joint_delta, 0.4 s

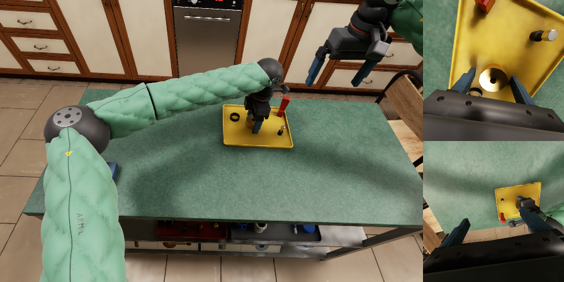R joints 92 40 -64 105 -81 115 -112, 722 -161 279, 0 0 -100, 0 100 0, 110. L joints 91 23 -92 91 91 -88 161, 814 -27 19, 0 0 -100, -100 -5 0, 76. Torso joints 450. Camera 301 181 619, 58 -7 -81, -5 -100 5

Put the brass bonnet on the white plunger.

L500500500500501498500492
